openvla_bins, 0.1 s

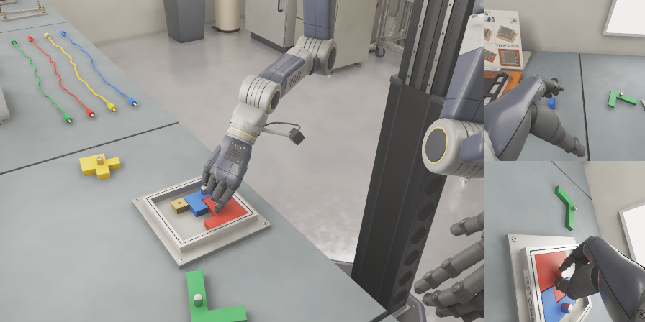R -46 86 945, -35 75 56, -21 52 -83, 5, tips 15 32 125, 16 60 126, 6 45 63, -10 43 56, -22 42 51. L 241 115 546, -46 45 77, 60 -49 64, 96, tips 15 12 123, 21 -106 124, 4 -106 125, -13 -107 122, -28 -104 102. Base. Camera 644, 1 -83 -56

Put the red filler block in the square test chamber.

128 128 128 128 128 128 27 128 127 128 128 129 128 128 128 128 128 128 128 128 128 128 128 128 128 128 128 128 255 128 128 128 128 128 128 128 128 128 128 128 128 128 128 128 128 128 128
